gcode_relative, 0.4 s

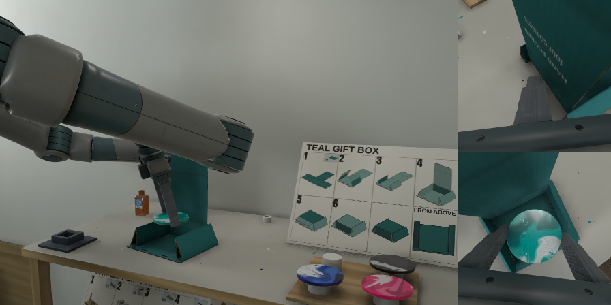R 570 33 87, 22 -10 -97, -41 -91 0, 93. L 666 58 42, -16 -69 -71, -97 22 0, 0. Base. Camera -81 -884 421, 68 72 -15, 73 -69 -1

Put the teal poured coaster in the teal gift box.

T1 G91 G1 X-0.3 Y-4.4 Z-26.1 A0.0 B0.0 C0.0 S85.3
T2 G91 G1 X0.0 Y0.0 Z0.0 A0.0 B0.0 C0.0 S0.4
